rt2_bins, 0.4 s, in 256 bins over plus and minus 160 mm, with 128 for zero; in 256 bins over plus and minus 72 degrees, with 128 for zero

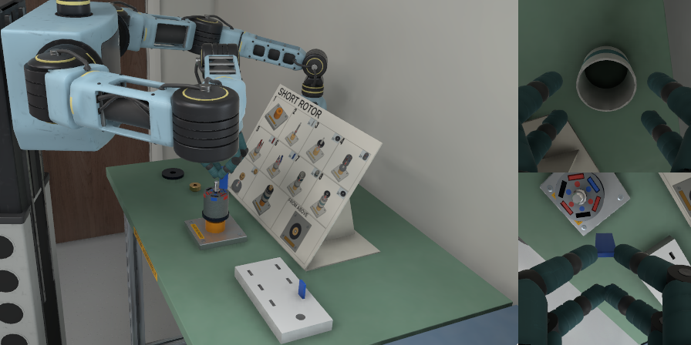R 336 -79 188, 3 0 -100, 95 -30 3, 11, tips 19 -13 131, 19 15 131, -19 6 128, -19 -6 128. L 592 362 80, 0 0 -100, 100 2 0, 66, tips 19 42 131, 19 -41 131, -19 -41 131, -19 41 131. Base. Camera 307 -1137 677, 9 90 -42, 100 -8 5

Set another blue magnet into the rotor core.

0 120 138 109 128 128 135 255 128 128 128 128 128 128 128 128 128 128 128 128 128 129 128 128 128 128 104 128 128 128 128 128 128 128 128 128 128 128 128 128 128 128
